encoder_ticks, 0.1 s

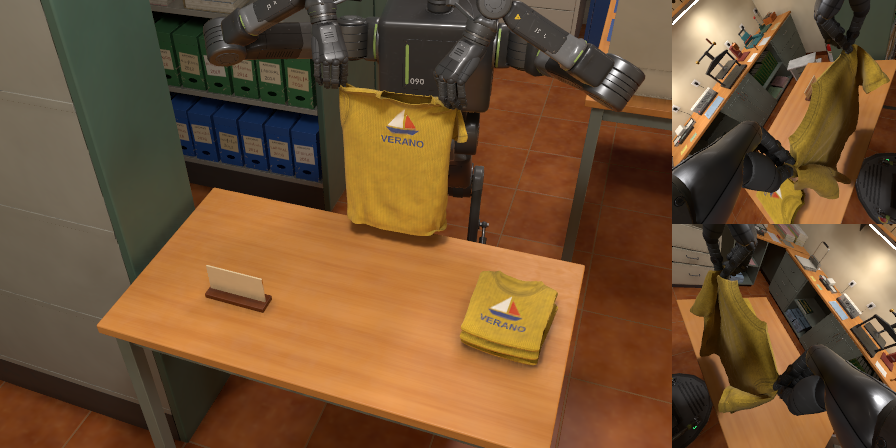R joints 104 60 -50 132 108 -102 54, 275 -195 453, -12 0 -99, 91 39 -11, 0, tips 13 47 121, 22 50 125, 3 46 124, -13 46 122, -28 49 109. L joints 101 34 -55 120 97 -99 48, 319 63 454, -11 5 -99, -75 65 11, 0, tips 14 -40 124, 22 -52 126, 4 -51 127, -13 -47 122, -28 -49 110. Torso joints 357. Base. Camera 1717 157 1260, -75 -20 -64, -22 98 -5
3231,2735,1482,3544,3277,885,2665,0,13,47,121,22,50,125,3,46,124,-13,46,122,-28,49,109,3196,2434,1426,3408,3154,923,2598,0,14,-40,124,22,-52,126,4,-51,127,-13,-47,122,-28,-49,110,357,0,0,2048

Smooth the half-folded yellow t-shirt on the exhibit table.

3223,2751,1493,3553,3339,883,2671,0,21,81,100,18,23,111,6,36,118,-13,46,122,-28,49,109,3190,2429,1431,3414,3208,913,2624,0,21,-83,97,18,-22,110,6,-35,118,-13,-48,122,-28,-49,110,357,0,0,2048
